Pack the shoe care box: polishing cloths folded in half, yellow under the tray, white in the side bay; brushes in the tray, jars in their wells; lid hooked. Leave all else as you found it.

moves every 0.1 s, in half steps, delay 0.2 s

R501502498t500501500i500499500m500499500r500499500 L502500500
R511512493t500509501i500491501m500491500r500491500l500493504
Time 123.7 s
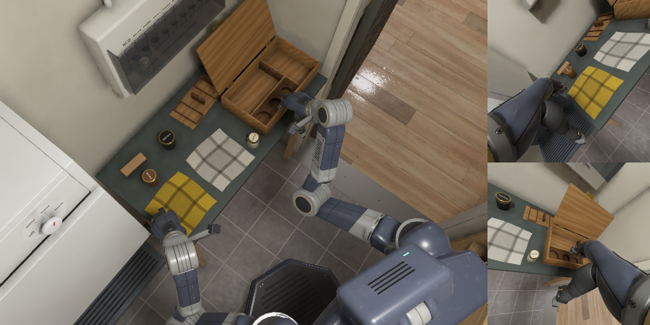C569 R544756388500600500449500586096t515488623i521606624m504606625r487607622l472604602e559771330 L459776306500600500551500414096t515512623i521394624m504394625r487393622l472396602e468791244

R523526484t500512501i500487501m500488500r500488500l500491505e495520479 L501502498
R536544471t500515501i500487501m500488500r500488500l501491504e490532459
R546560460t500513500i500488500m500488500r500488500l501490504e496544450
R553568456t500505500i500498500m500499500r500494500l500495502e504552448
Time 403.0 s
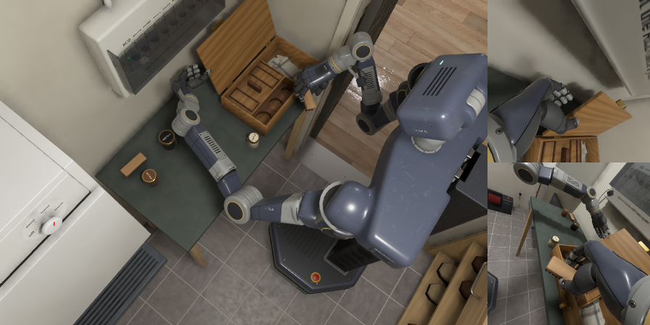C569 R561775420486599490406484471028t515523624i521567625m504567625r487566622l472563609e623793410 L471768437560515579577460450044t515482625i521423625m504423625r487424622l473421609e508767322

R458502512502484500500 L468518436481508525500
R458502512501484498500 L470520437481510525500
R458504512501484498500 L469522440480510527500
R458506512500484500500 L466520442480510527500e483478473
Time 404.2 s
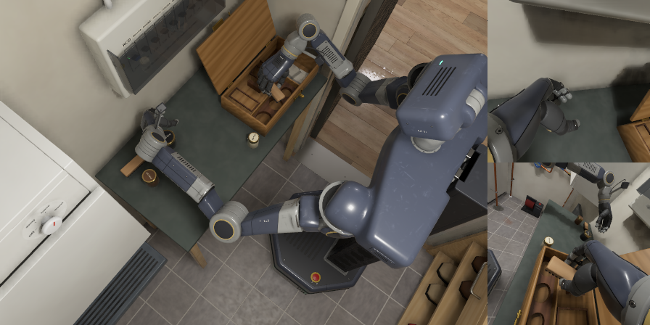C569 R531779429497600491423492437028t515523624i521567625m504567625r487566622l472563609e604778432 L443781398545576546582485445048t515484625i521421625m504421625r487421622l473419610e497755307

R458518506503486497500 L457520457479508526500
R460520505503484497500 L455520459480510527500e490480494
R461520507504484499500 L453520458482510527500e491478496
R461520507504488499500 L451518458481508525500
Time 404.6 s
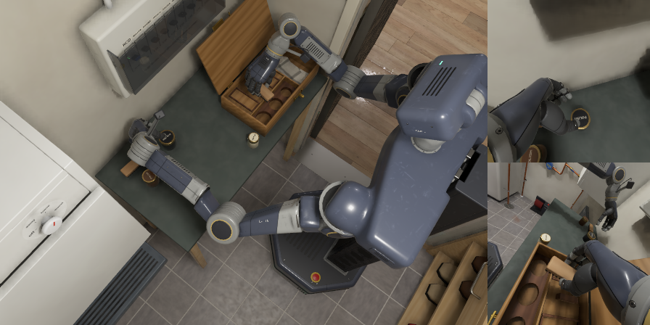C569 R522782431501600493431495428028t515523624i521567625m504567625r487566622l472563609e597772435 L432785388531590532581493442048t515484625i521421625m504421625r487421622l473419610e496751306

R462522505504488499500 L451522458479508526500
R464528505504490499500t500522494i500488497r501496499 L451528460479508526500
R472532505504492499500 L456534463483508525500
R484534502504492499500 L466540469487506522500
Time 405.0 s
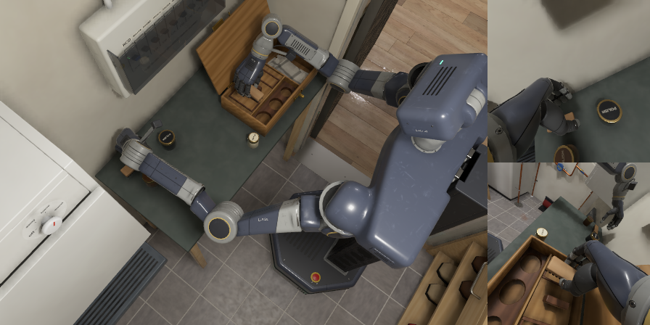C569 R514786432503600495437498422028t515523624i521567625m504567625r487566622l472563609e592767435 L422789380517597518578498437048t515484625i521421625m504421625r487421622l473419610e495748306

R496526499 L478540477491504514500
R501518498 L488530486494502508500
R501510498 L495520495
R502506500 L500510498499500502500
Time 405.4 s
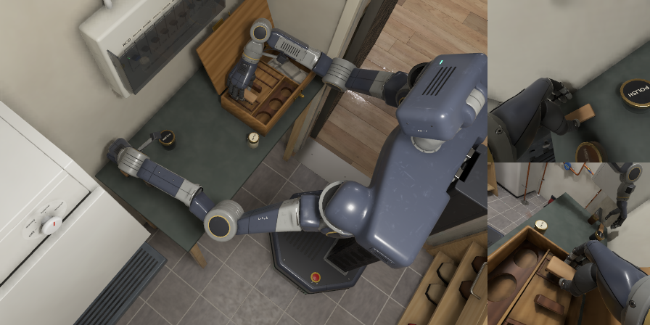C569 R510793433504600497442500419028t515523624i521567626m504567625r488566622l472563609e589765434 L413798372502600507575503433048t515484625i521421625m504421625r487421622l473419610e495749308

L500504498
R504502499
hold
hold
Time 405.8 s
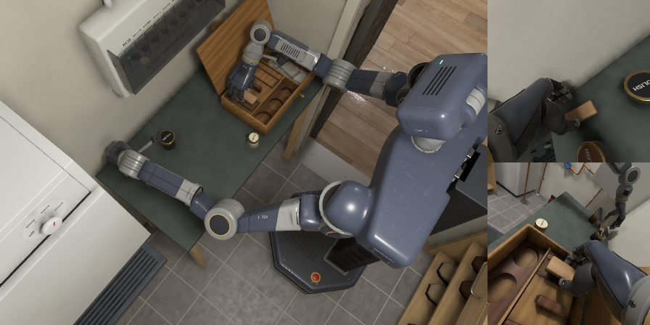C569 R509794433504600497442500419028t515523624i521567626m504567625r488566622l472563609e589765434 L412801372501600506574503433048t515484625i521421625m504421625r487421622l473419610e495749308

hold
Rt501522495
L504504499
R502504501 L506512499
R505508503 L506520499
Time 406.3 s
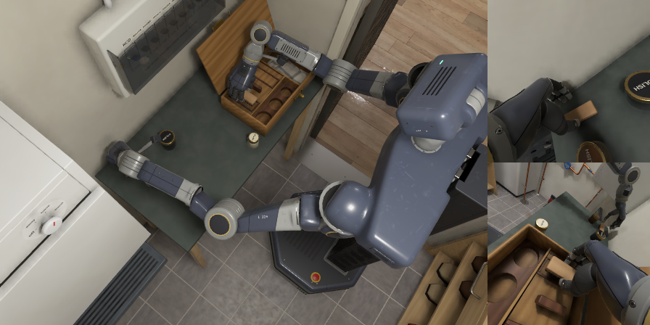C569 R510794433504600497442500419028t515523624i521567626m504567625r488566622l472563609e589765434 L412800372501600506574503433048t515484625i521421625m504421625r487421622l473419610e495749308

R505512503 L506528499
R502514501 L506532499
R502514501 L506532499
R502512500 L504524499
